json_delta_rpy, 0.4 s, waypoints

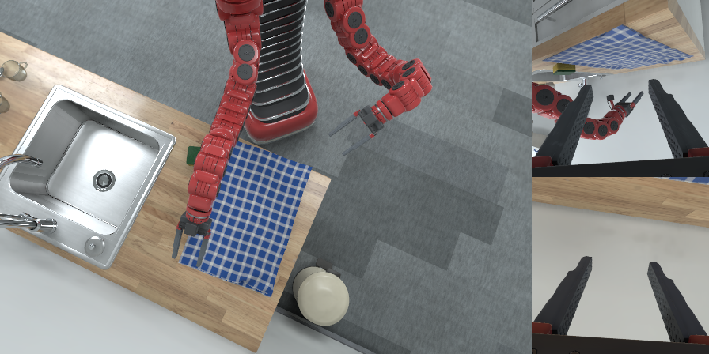R 777 -574 142, 69 -55 -47, 62 78 -1, 64. L 604 -17 117, 19 -88 -43, 98 21 0, 64. Camera 803 -337 1138, -17 6 -98, 35 94 0

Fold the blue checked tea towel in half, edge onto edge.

{"right": {"position": {"x": -57.3, "y": -56.1, "z": 58.3}, "rotation": {"roll": -4.5, "pitch": -5.9, "yaw": -4.0}}, "left": {"position": {"x": 5.0, "y": 13.7, "z": -7.2}, "rotation": {"roll": 1.7, "pitch": 0.4, "yaw": 2.2}}}
